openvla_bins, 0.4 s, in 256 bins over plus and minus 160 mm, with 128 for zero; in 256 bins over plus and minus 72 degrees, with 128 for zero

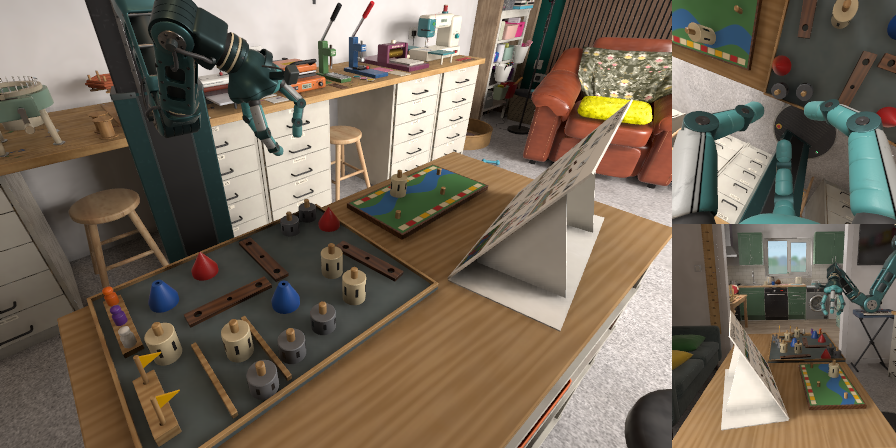R -106 -162 690, 29 71 64, -85 50 -16, 50, tips 0 -33 152, 29 17 152, -28 16 152. Base. Camera 470, -2 -83 -56

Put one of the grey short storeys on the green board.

128 154 146 128 128 128 85 128 128 128 128 128 128 128 128 128 128 128 128
